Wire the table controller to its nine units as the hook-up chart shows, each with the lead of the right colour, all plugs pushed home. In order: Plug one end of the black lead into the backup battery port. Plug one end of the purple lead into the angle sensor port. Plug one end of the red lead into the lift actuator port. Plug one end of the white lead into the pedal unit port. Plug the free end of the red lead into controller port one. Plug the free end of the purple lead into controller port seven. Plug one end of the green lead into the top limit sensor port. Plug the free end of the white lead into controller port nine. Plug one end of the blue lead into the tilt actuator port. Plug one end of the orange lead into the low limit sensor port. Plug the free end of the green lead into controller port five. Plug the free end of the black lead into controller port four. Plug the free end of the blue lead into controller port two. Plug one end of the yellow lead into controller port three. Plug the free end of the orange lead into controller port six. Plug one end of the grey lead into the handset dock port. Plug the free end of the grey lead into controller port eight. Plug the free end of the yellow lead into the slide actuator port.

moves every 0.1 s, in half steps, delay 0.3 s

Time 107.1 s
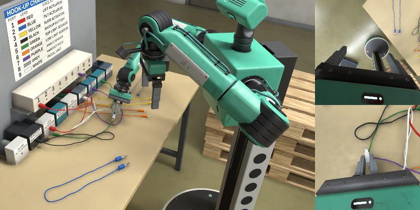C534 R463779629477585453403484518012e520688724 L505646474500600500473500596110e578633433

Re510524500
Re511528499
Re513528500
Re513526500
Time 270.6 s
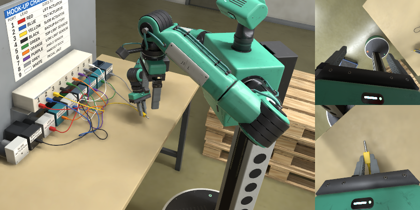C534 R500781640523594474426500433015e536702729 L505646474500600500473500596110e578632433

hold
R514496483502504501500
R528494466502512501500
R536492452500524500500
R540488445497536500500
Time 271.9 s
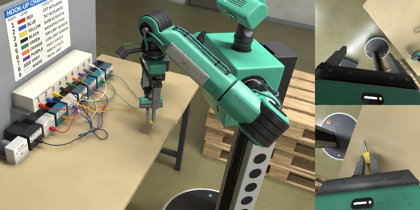C534 R510776616505594466401499484015e535714724 L505646474500600500473500596110e577632433

R477480445500548500500
R475480449500546500500
R470478452500546500500
R467478455500546500500
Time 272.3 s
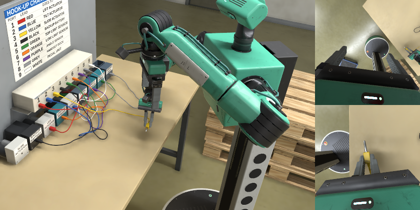C534 R505772601491594467403500525015e531733709 L505646474500600500473500596110e577632433

R460478460500546500500
R455480466500546500500
R453478472500546500500
R452478476500544500500
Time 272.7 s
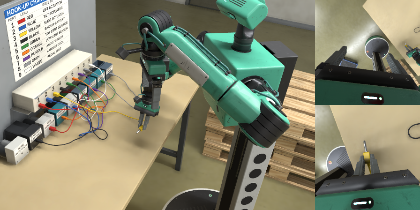C534 R498768592482594471415501553015e527742698 L505646474500600500473500596110e577632433

R457482483500532500500
R466486488500522503500
R482492493500512503500
R496496499500504500500
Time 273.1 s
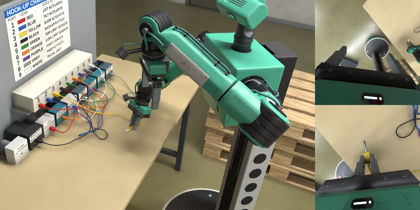C534 R488763586474594478438501578015e522749682 L505646474500600500473500596110e578632433

hold
hold
hold
hold
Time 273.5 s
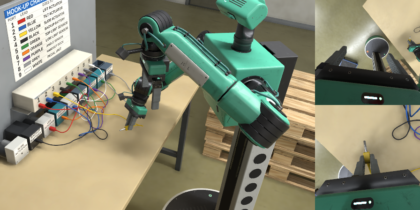C534 R484762585472594480444501583015e519750677 L505646474500600500473500596110e578632433

R500500503
hold
hold
R502500501
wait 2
Re493494502
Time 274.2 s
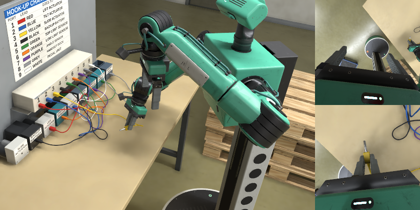C534 R484762585472594480444501583015e519750678 L505646474500600500473500596110e578632433

Re473472517
Re457452527
Re453442529
Re456442526
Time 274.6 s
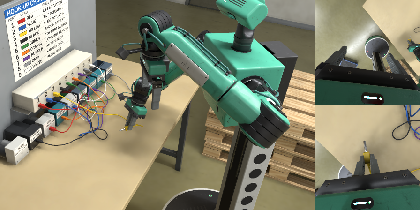C534 R484762585472594480444501583015e519750678 L505646474500600500473500596110e578633433

Re457440524
Re458440520
R503498503e466450513
Re484474507
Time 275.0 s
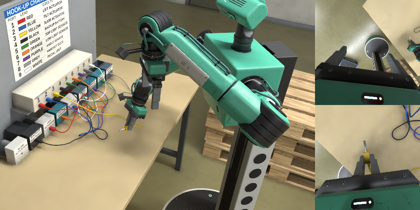C534 R484762585472594481444500583015e509738684 L505646474500600500473500596110e578632433

hold
R500498503
hold
hold
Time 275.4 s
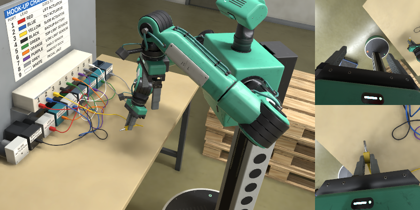C534 R484762585472594480444501583015e503728687 L505646474500600500473500596110e578633433

B501502500
B506508500
B513518500
B521528500
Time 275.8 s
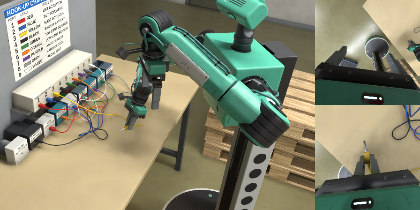C534 R484762585472594480444501583015e503728687 L505646474500600500473500596110e578632432

B527536499
B531543499
B534548500
B536549500
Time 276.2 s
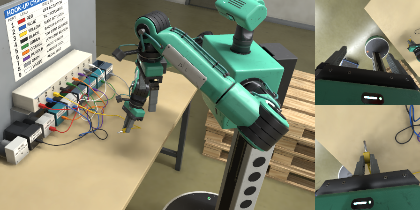C534 R481762578472594480444501583015e500728679 L502645467500600500473500596110e574632424

B536548500
B533545500
B529540499
B524533499
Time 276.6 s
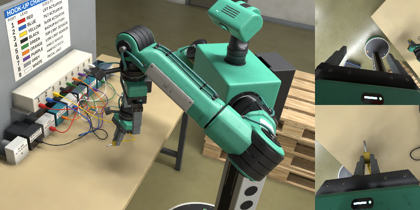C534 R471762553472594480444501583015e491728655 L492646442500600500473500596110e565632401

B517524500
B509513500
hold
hold
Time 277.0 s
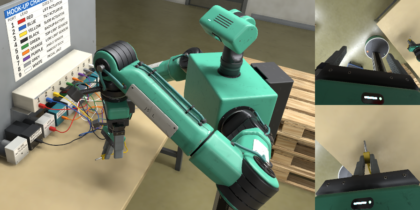C534 R463762532472594481444500583015e483728635 L484646421500600501473499596110e557632380

hold
hold
hold
hold
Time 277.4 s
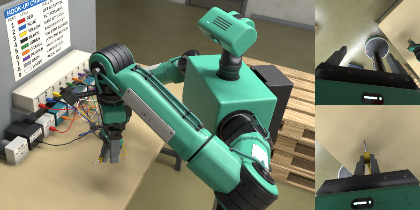C534 R462762529472594480444501583015e482728631 L483646418500600500473500596110e555632376

hold
hold
hold
hold
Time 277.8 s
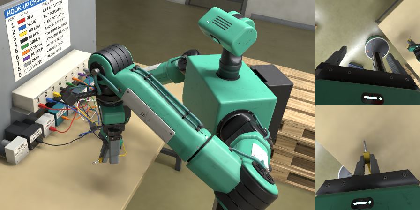C534 R462762529472594480444501583015e481728631 L482646417500600500473500596110e555632376

R482502503500506500500
R461508504500514500500
R441512506500524500500
R428514509500532500500
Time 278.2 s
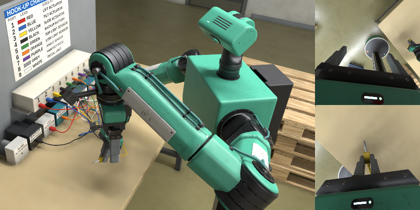C534 R462762529472594480444501583015e482728631 L483646418500600500473500596110e555632376

R423516509499536502500
R421516508499538502500
R420516509500538500500
R420516509502536501500
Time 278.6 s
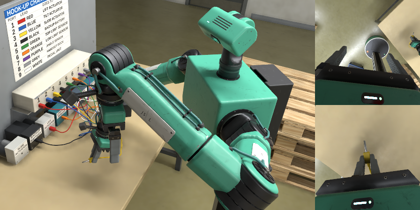C534 R449765530470594486459501591015e481729629 L482646418500600500473500596110e555632376

R420518512500536503500e484500469
R422520516499538502500
R424522520499538502500
R425524522502538501500
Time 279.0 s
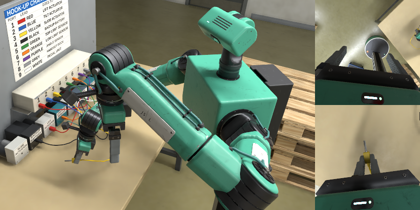C534 R431769532467594495487501599015e478731623 L483646418500600500473500596110e555632376

R426528527502536501500
R429530533499532502500
R428532534499524502500
R427530536499516502500
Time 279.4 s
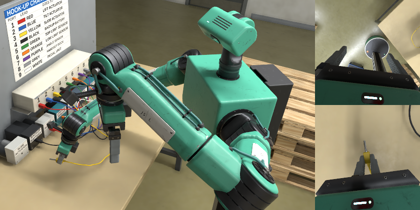C534 R414775536467594505516501599015e476732616 L483646418500600500473500596110e555632376

R428524534e482486478
R432516530e481482479
R447510524
R465506515
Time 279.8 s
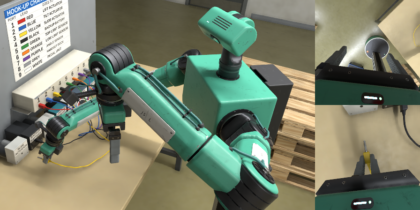C534 R397782543469594511535501594015e474732610 L483646418500600500473500596110e556632376

R478502508502500501500
R486500507
hold
hold
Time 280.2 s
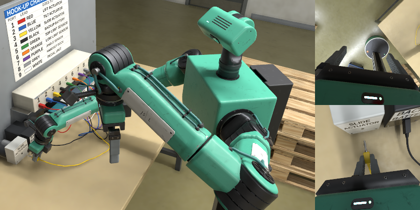C534 R385785549468594511536502593015e471729607 L482646418500600500473500596110e556632376

hold
R502498501
hold
R497498503499500502500
R492498506
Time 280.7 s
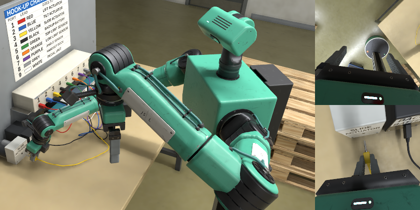C534 R383786549468594511536501593015e470729606 L483646418500600500473500596110e556632376

R491498508499502502500
R491496505
R492496504499500502500
R491498505
R491498505
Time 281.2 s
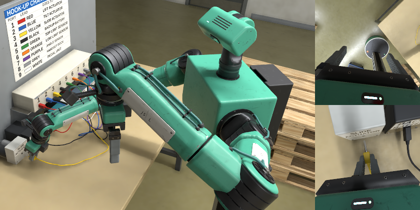C534 R381786550467594511536502593015e470728606 L483646418500600500473500596110e556632376

R491498505
R486498507
R482498509
R482498509
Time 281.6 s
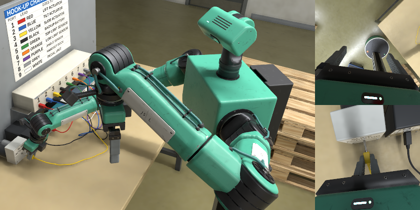C534 R379786551467594511536502593015e469727605 L483646418500600500473500596110e556632376

R480498509
R478498511
R477498512
R478498511
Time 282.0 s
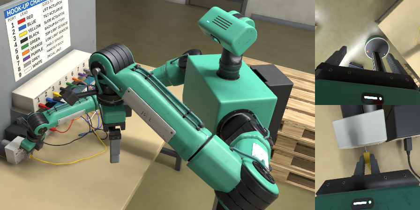C534 R375786553467594510536502593015e468726602 L483646418500600500473500596110e556632376

R482498509
hold
hold
R496498505
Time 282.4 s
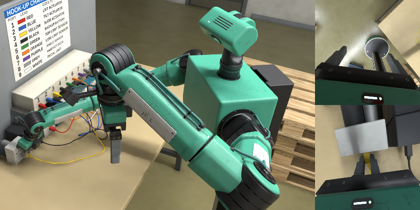C534 R372786554468594510536502593015e467725601 L483646418500600500473500596110e556632376

R503498503
hold
hold
hold
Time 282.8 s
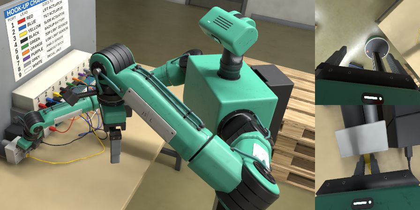C534 R372786554468594510536502593015e467725600 L483646418500600500473500596110e555632376

hold
R502498501502500501515
R503498503502500501513
hold
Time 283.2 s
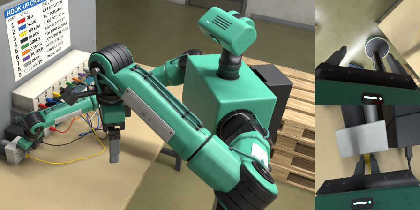C534 R372786554467594510536503593015e467726601 L482646418500600500473500596110e555632376

hold
hold
R503498500
R503496500
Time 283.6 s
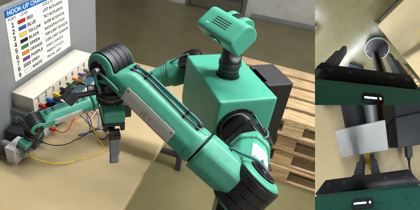C534 R372786554467594511536502593015e467726601 L482646418500600500473500596110e556632376

R510482498
R518464494
R532448490
R543438486e500490526
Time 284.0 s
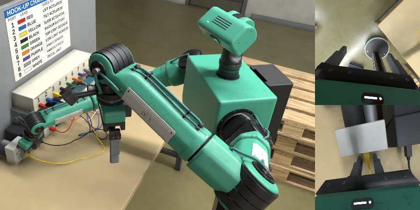C534 R373785554467594511536502593028e467726602 L483646418500600500473500596110e556632376

R558440480e501492527
R567444475498500499532e504496524
R572450471
R575452471
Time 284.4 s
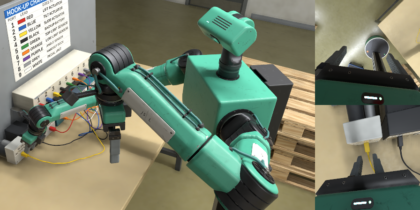C534 R380773551466593511536502593028e468724607 L483646418500600500473500596110e556632376

R574454473
R572452471
R574454470
R568458473
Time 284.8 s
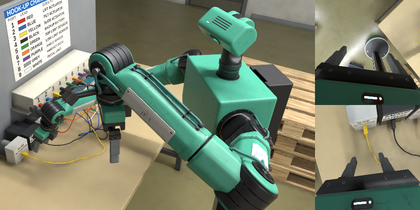C534 R398761544466594510536503593060e470725613 L483646418500600500473500596110e556632376

R556464479
R543474486
R525486492
hold
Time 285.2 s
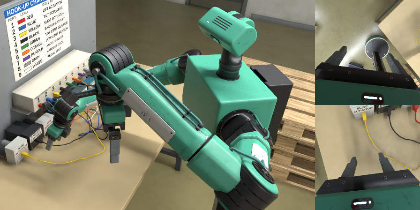C534 R411753538466594510536503593060e470725613 L483646418500600500473500596110e555632376

hold
hold
hold
hold
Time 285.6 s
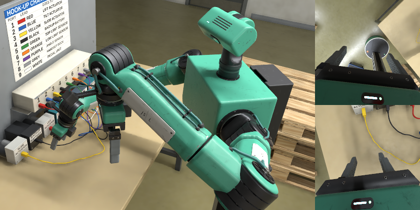C534 R415751536467594510536503593060e470726612 L483646418500600500473500596110e555632376

hold
hold
hold
hold
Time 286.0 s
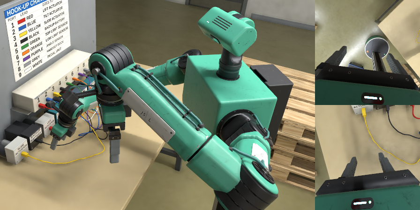C534 R415751536467594510536503593060e470726612 L483646418500600500473500596110e555632376

hold
hold
hold
hold
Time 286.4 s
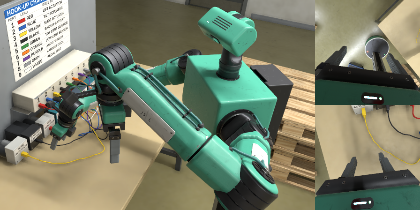C534 R415751536467594510536503593060e470726612 L483646418500600500473500596110e555632376

done
